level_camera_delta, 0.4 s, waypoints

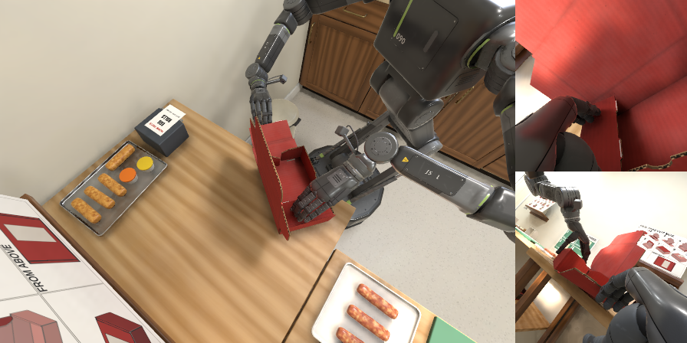R 29 678 567, 8 62 -78, 7 -78 -62, 43, tips 15 17 125, 21 76 126, 4 73 124, -12 77 121, -27 79 109. L 144 615 236, -20 96 -21, 86 28 43, 96, tips 15 12 123, 21 -106 124, 3 -104 125, -12 -107 121, -28 -105 102. Base. Camera 1539, -1 88 48, 100 1 0

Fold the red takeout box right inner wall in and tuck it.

R505453480499499499503t500500500i500500500m500507501r500499500l500500500 L502508502503500497491t500499501i500500500m503514502r500500500l500500500 B500500500
